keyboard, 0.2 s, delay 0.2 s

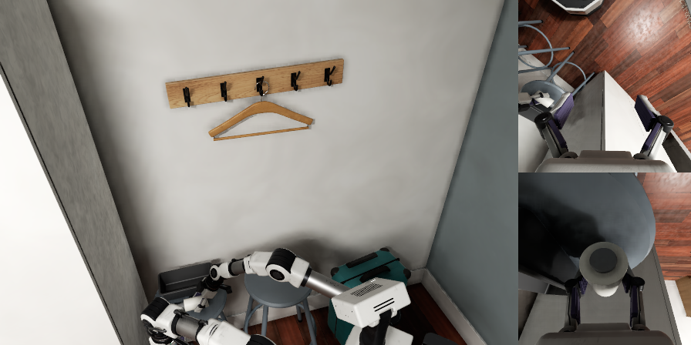R -330 1420 1048, -55 84 -6, 24 9 -97, 50. L -310 1116 631, 0 100 0, -51 0 -86, 96. Camera 2149, -3 58 82, 100 5 0

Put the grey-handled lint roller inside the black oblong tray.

R> r29 w26 j2 x10
